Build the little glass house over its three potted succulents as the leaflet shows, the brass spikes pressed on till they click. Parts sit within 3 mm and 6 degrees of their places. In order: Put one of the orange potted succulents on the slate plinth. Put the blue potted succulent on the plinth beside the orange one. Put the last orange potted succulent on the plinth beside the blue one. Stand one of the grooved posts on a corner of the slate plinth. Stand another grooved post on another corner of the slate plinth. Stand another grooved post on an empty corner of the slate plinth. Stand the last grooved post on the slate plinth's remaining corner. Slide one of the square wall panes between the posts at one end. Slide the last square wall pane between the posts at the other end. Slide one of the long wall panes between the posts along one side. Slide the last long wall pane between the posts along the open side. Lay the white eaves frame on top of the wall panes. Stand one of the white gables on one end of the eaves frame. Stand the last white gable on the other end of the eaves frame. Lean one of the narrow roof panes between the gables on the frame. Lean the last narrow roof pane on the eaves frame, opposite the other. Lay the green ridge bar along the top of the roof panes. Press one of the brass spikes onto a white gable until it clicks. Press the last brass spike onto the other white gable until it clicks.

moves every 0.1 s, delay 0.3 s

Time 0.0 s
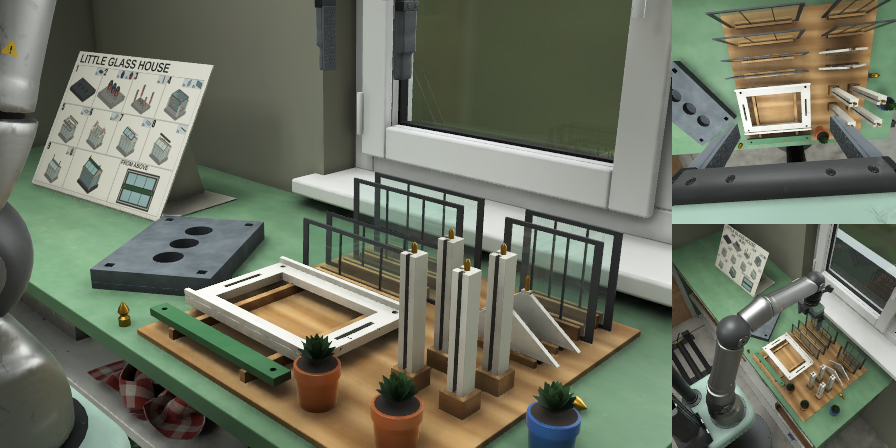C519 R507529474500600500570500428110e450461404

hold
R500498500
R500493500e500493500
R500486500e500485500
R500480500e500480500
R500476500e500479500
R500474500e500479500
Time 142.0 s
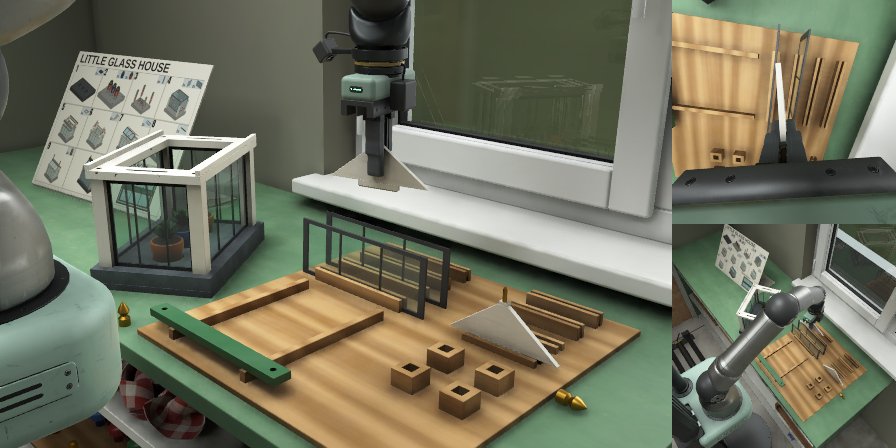C519 R513564491500600500554500584005e484453423

R457485538500493500500
R457487539501493500500
R456489539501493500500
R455491540500493500500
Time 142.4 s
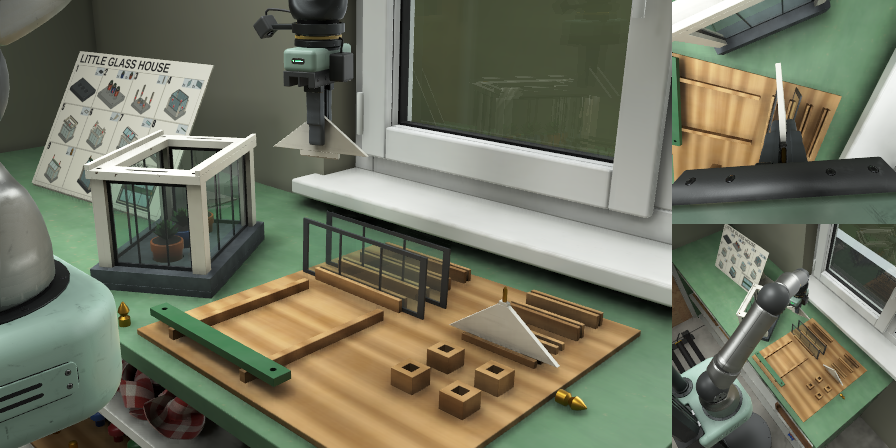C519 R491556510500600499543501590005e476453433

R455494540500493500500
R455497539500493500500
R457498537500494500500
R461499535501494500500
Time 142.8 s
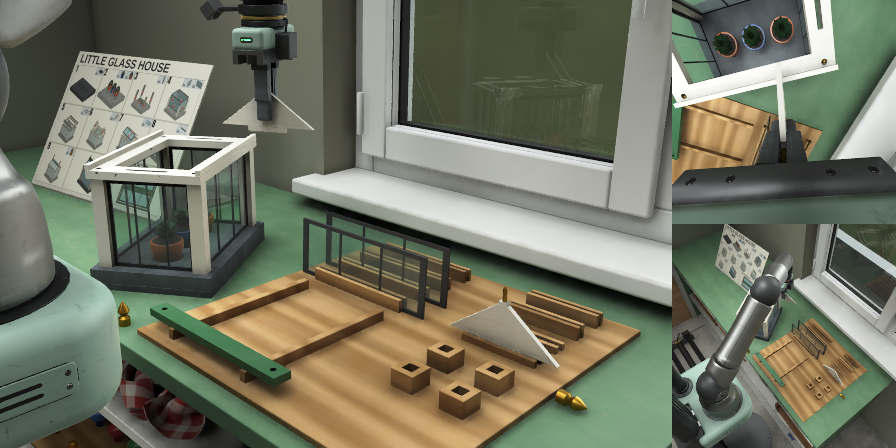C519 R471552527500600499533501594005e468456443

R467502529501495500500
R473506523500496500500
R482513515500497500500
R490517509
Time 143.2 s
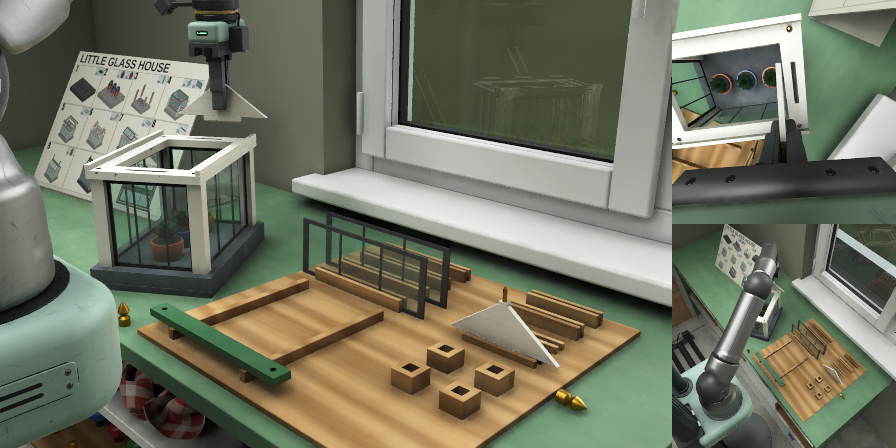C519 R453551543500600500524500597005e459465456

R496511504501499500500
R499504501
hold
hold
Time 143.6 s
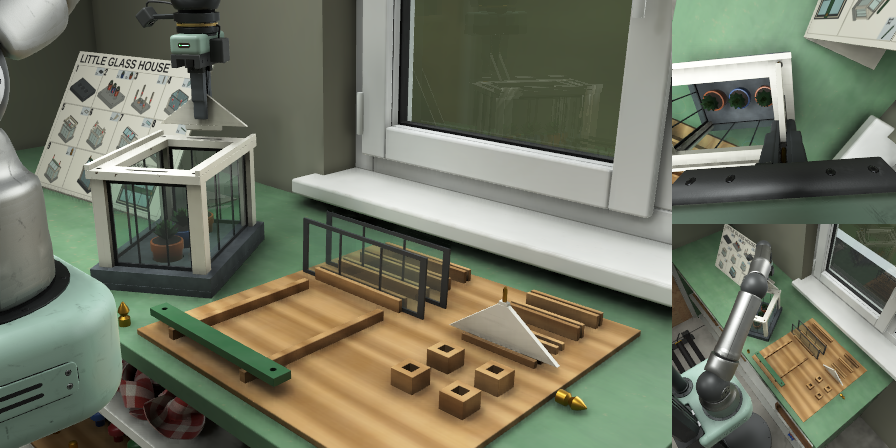C519 R446556549500600499520501598005e454473463

hold
R500502500
R500505500499501500500
R501506500
R500505500
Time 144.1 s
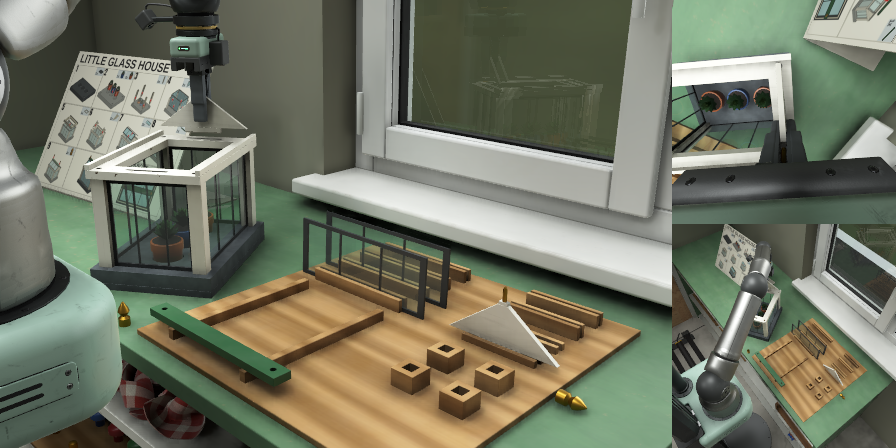C519 R446557549500600500520500598005e454473463

R500505499
R500506500
R500506500
R500505500
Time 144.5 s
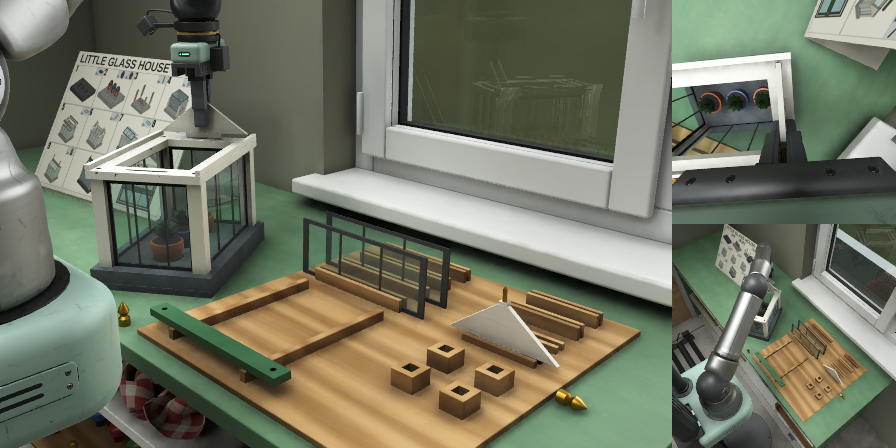C519 R446559549500600499521501598005e454474463

R500503500
hold
hold
R500502500500500501515
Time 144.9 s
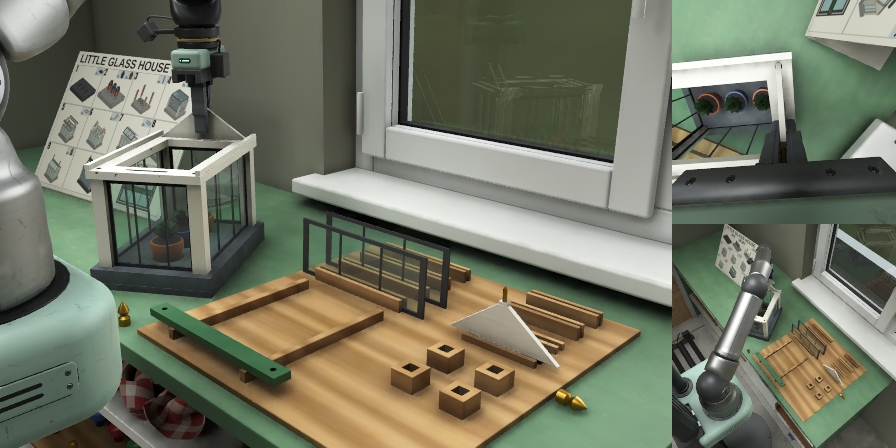C519 R446561549500600499521501598005e454475464

hold
R500502500500500500500
hold
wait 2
R500489500
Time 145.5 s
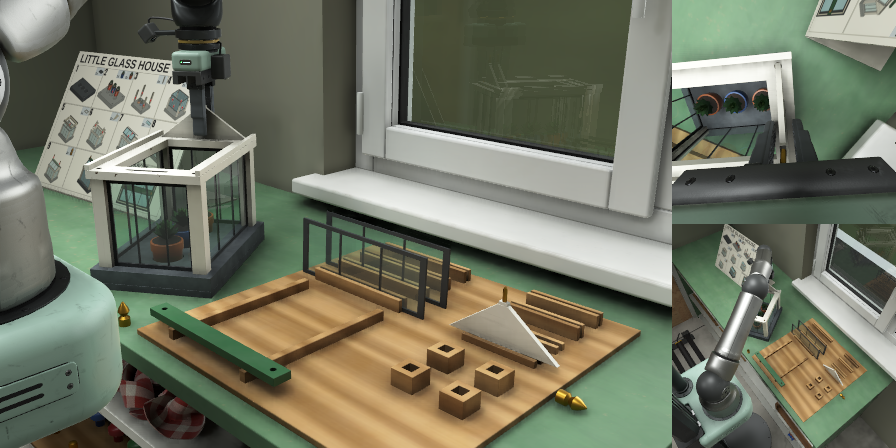C519 R446562549499600499521501598020e454475464

R500477500e502492495
R500469500
R502466499
R505466495500501500500
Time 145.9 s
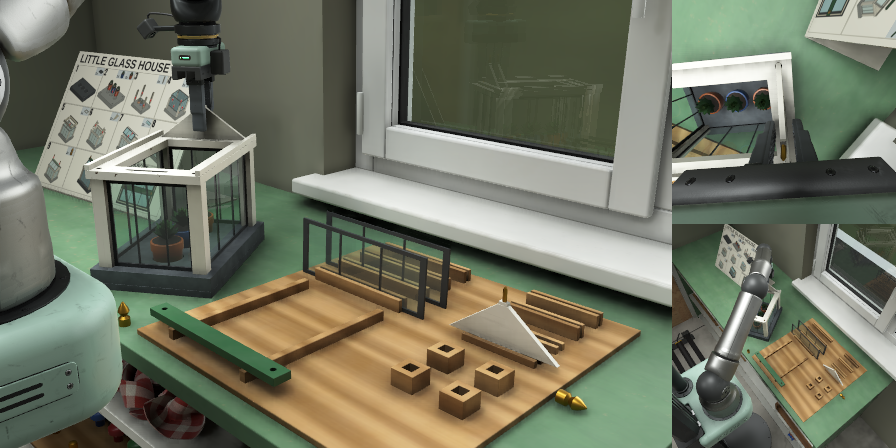C519 R446559549500600499521501598020e454475464

R511470489500502500500
R518484481500503500500
R525498475500504500500
R532509468500505500500
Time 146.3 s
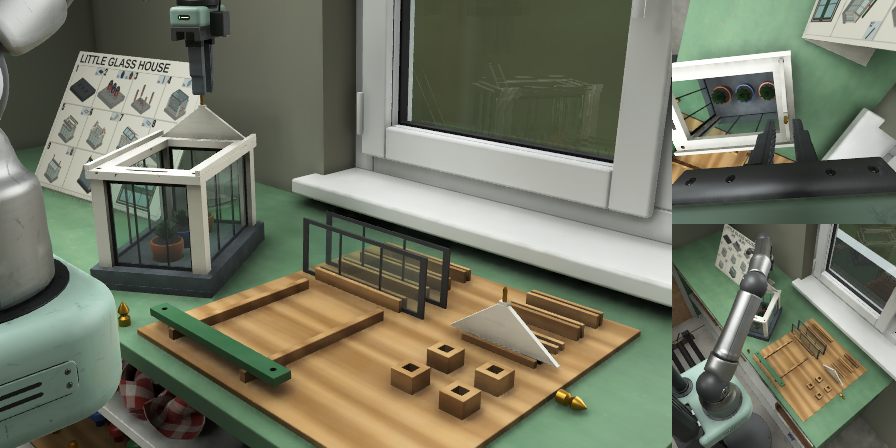C519 R448544547500600500522501598020e454469460

R537514463499506500504
R539515460499507500500
R539515460500507500500
R539515459500506501500
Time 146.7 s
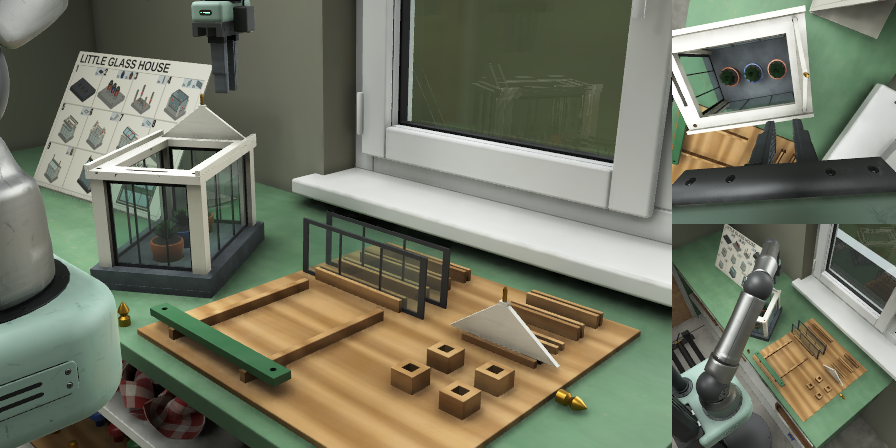C519 R460544535500600500528500596023e460460451

R540516459500506501500
R540516459500507500500
R539515459500507499503
R539515459499506500500
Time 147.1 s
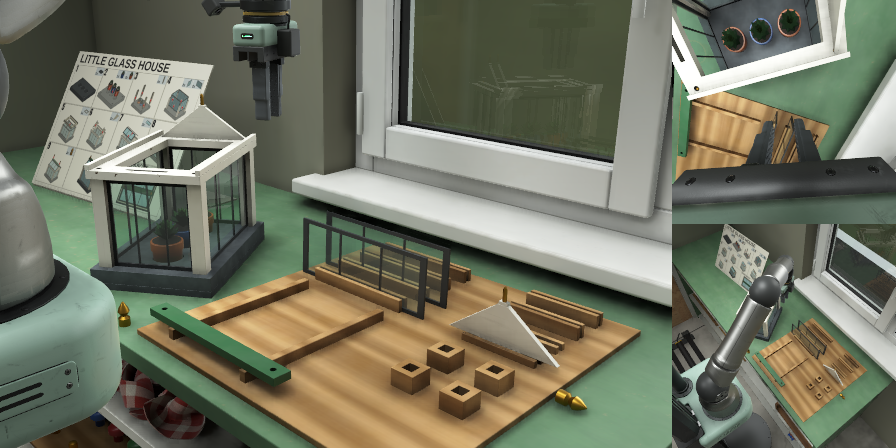C519 R475550520499600500537501593024e469453439

R540516460499506500496
R539516460500507500500
R538515460500507500500
R538515459500507500500
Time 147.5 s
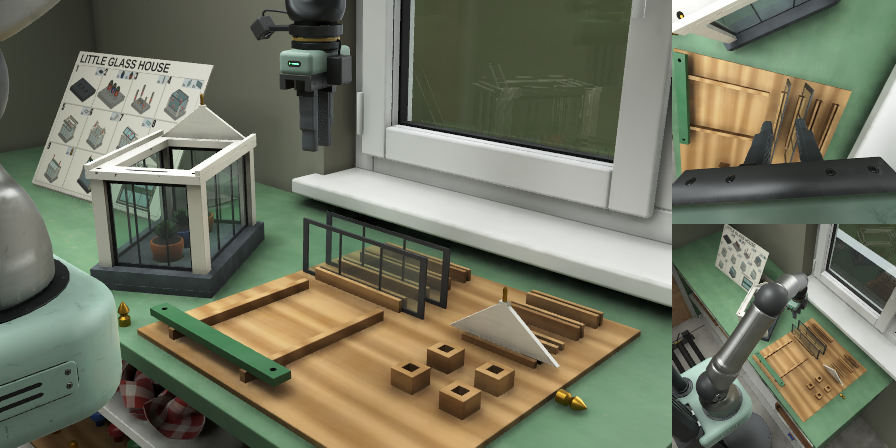C519 R495558499499600499547501588027e475449428

R539515459500507500500
R538515459500506500500
R539515459500506500500
R540516460500507500505
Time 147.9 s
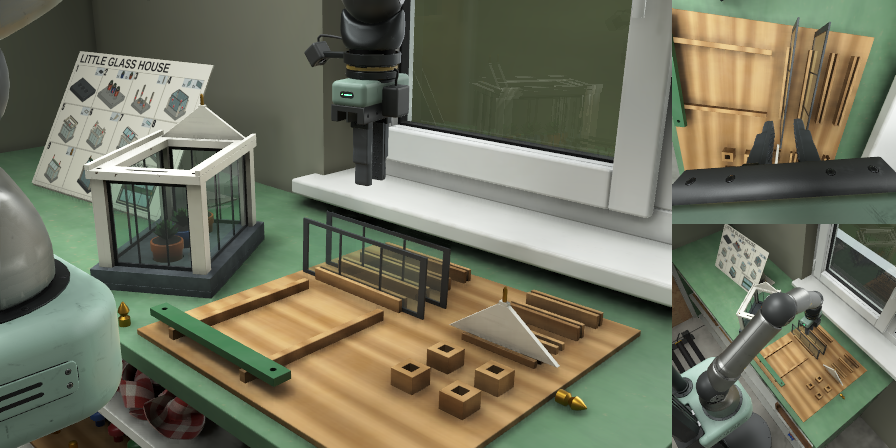C519 R512565481499600500556501583023e482449420

R539517461500507500500
R536516464500506499497
R532513468500505499500
R526513472499504500500
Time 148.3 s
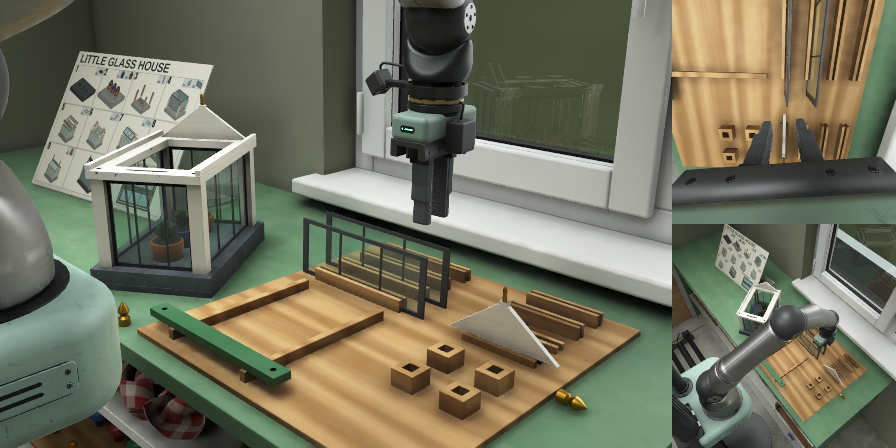C519 R528571466499600500563501577028e490452411

R522513478500504500500
R516515485
R511515490500502499500
R505510495
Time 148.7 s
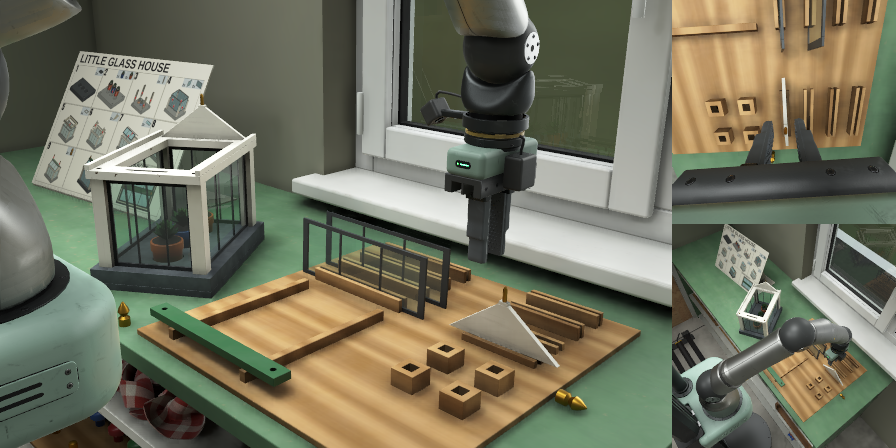C519 R543578450499600500570501572025e497456405

hold
hold
hold
R500512501
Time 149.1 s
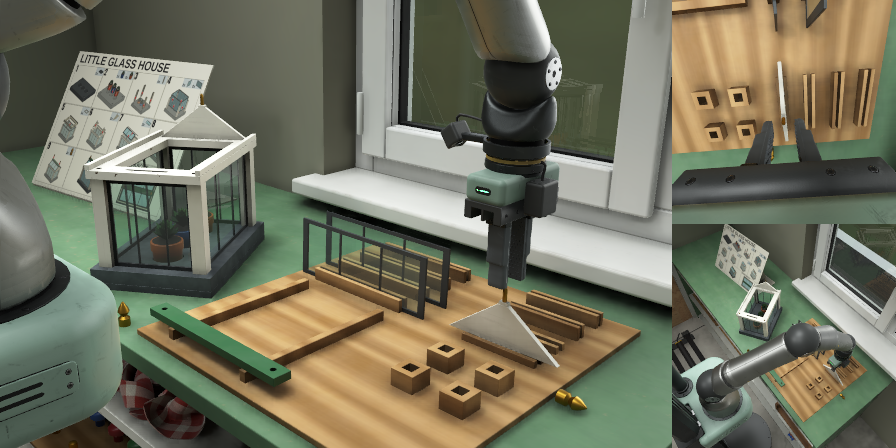C519 R547583446500600500572500570025e501460403

R500524501
R500532501
R500532500
R501525500500499500500
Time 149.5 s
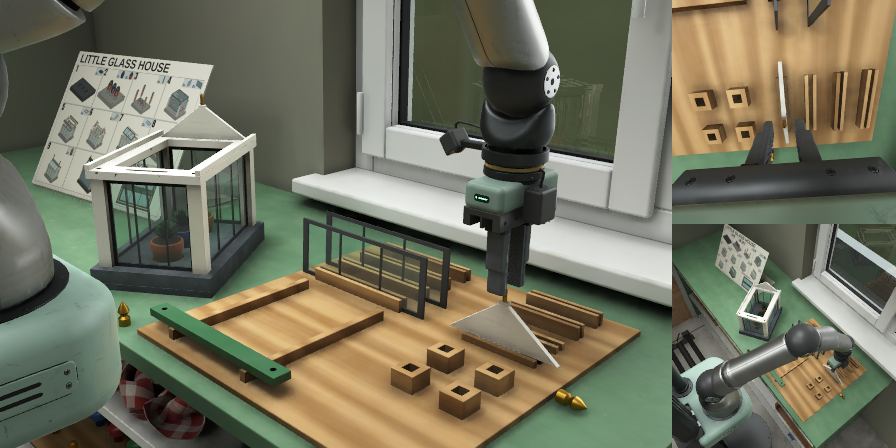C519 R547587446500600500572500570025e502462404

R501516500
R499508500500500500500
R499503500
hold
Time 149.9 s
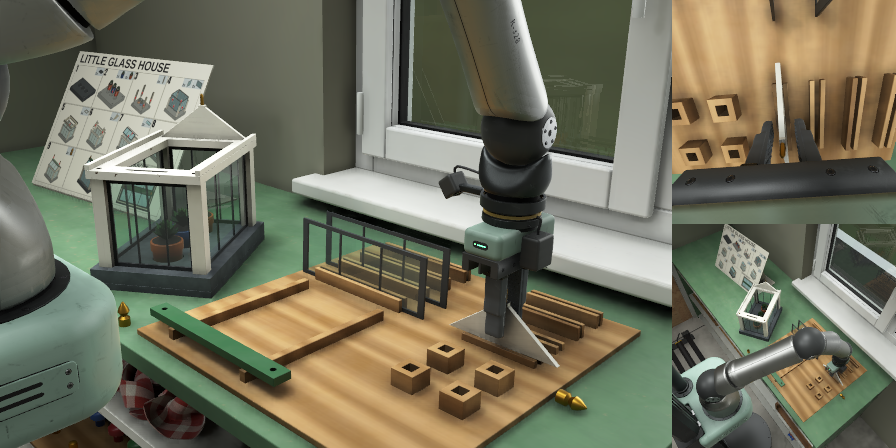C519 R547599447499600500571500570025e506470407

R500499500500500500475
hold
R500500500
hold
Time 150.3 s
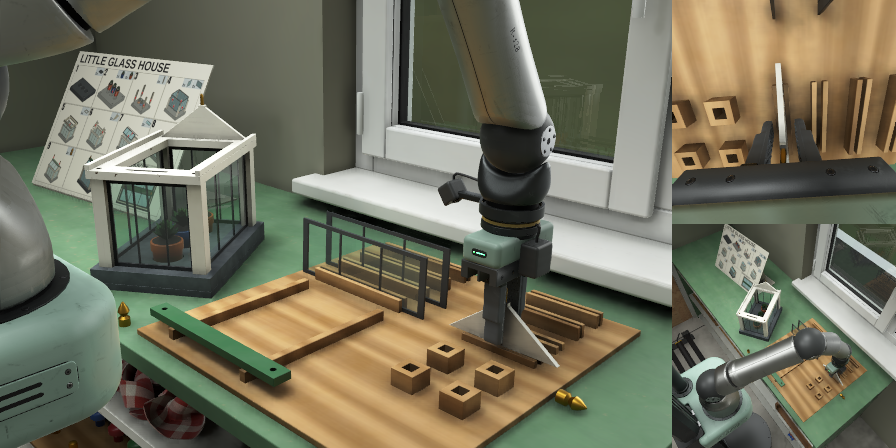C519 R547600447499600500571501570025e507471407

hold
hold
R500489500
R498476501
R490467504500499500500
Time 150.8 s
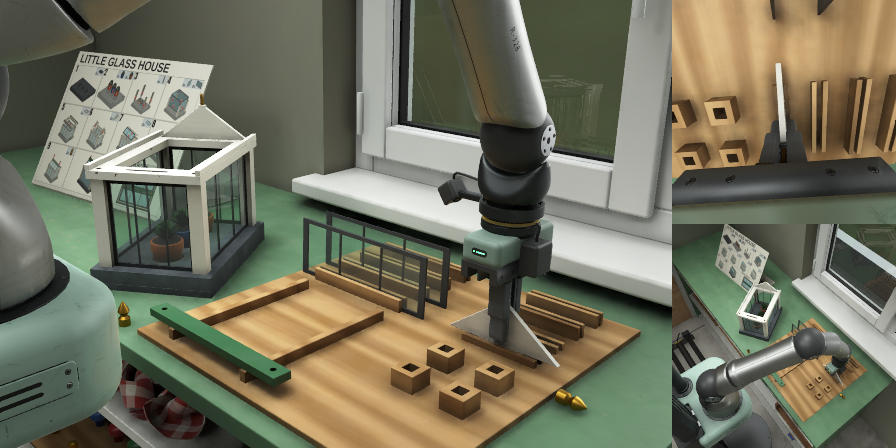C519 R547600447499600500571501570005e507471407

R481465508500497500500
R468468514500495500500
R458473519500494501500
R453476522499493501500
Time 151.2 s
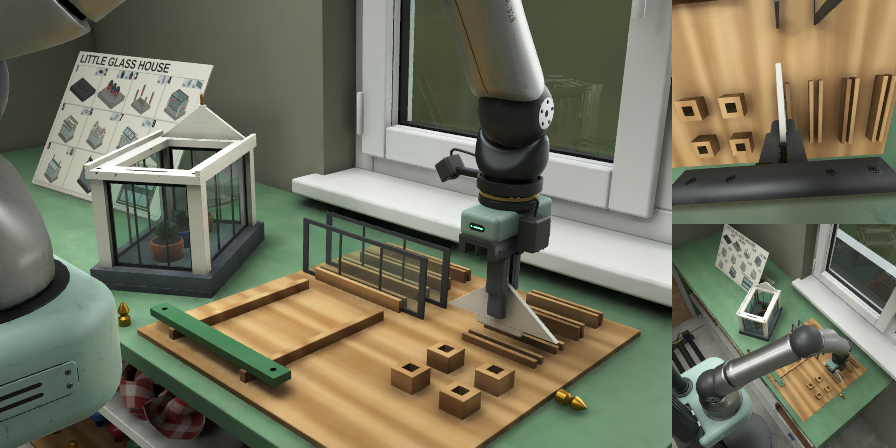C519 R546593447500600500571500570005e503465406

R451476522499493500500
R450476523500493500500
R450477523500492501500
R451478523500492501500
